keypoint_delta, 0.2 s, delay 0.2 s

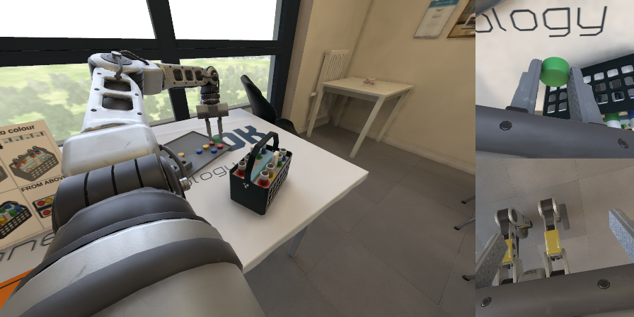R 369 144 -91, 0 100 0, 53 0 -85, 110. L -85 291 543, 9 94 -32, 96 0 27, 28. Base. Head 58 36. Camera 1191, 0 59 81, 100 0 0

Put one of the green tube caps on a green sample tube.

R500500500500500500500500500 L574444482460499486514499508 E500500
